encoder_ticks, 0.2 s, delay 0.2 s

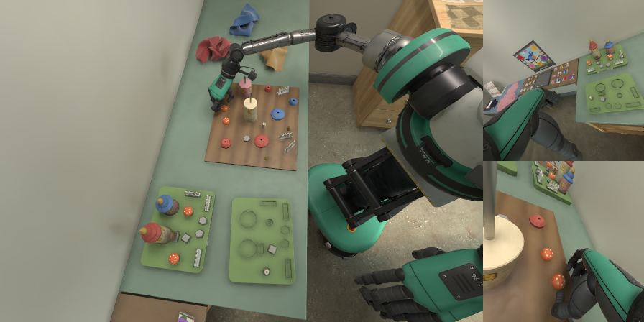R joints 26 73 -16 73 99 -55 -43, 520 -541 25, 0 0 -100, 92 38 0, 25, tips 16 19 106, 16 75 108, 6 43 74, -10 40 66, -21 39 59. L joints 100 47 -45 123 75 -115 62, 438 153 361, 0 0 -100, -100 0 0, 96, tips 15 12 123, 21 -106 124, 4 -106 125, -13 -107 122, -28 -104 102. Torso joints 187. Base. Camera 655 30 797, -12 -37 -92, -92 39 -3
2345,2884,1865,2877,3177,1417,1557,25,16,19,106,16,75,108,6,43,74,-10,40,66,-21,39,59,3181,2586,1532,3448,2902,743,2758,96,15,12,123,21,-106,124,4,-106,125,-13,-107,122,-28,-104,102,187,0,0,2048

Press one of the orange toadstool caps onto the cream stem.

2342,2861,1859,2859,3169,1431,1539,19,17,24,106,17,70,108,6,43,74,-10,40,66,-21,39,59,3181,2586,1532,3449,2902,743,2758,96,15,12,123,21,-106,124,4,-106,125,-13,-107,122,-28,-104,102,187,0,0,2048
